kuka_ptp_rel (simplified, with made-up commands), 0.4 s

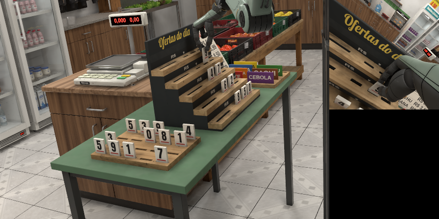R joints 68 19 90 30 -83 -48, 398 -486 1034, 4 0 -100, 96 -29 4, 3, tips 19 43 149, 31 65 150, 8 66 150, -13 52 67. Torso joints 843. Base. Camera 19 1319 1391, 30 -90 -32, -95 -27 -13

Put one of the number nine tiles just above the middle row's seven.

PTP_REL {A1 0.20, A2 0.27, A3 -0.92, A4 0.39, A5 0.28, A6 -0.73}
GRIP(0.0)
